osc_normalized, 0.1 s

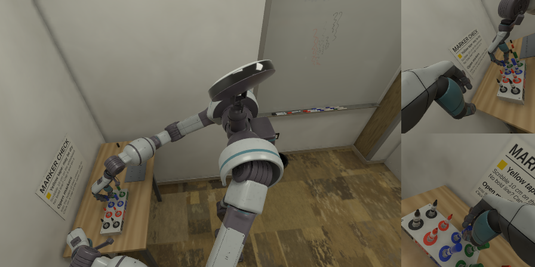R 763 -7 934, 1 0 -100, 96 27 1, 7, tips 21 44 153, 34 70 154, 9 72 154. L 742 295 1048, 24 -18 -95, -69 66 -30, 40, tips 21 -28 153, 34 -88 154, 9 -88 154. Base. Camera 189 689 2056, -1 -72 -69, -100 6 -5

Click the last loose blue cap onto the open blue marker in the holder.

[-0.001, 0.001, 0.050, 0.000, 0.000, 0.000, 0.87, 0.000, 0.000, 0.000, 0.000, 0.000, 0.000, 0.000, 0.000, 0.000, 0.000, 0.000, 0.000, 0.000, 0.000, 0.000, 0.33, 0.000, 0.000, 0.000, 0.000, 0.000, 0.000, 0.000, 0.000, 0.000, 0.000, 0.000, 0.000]
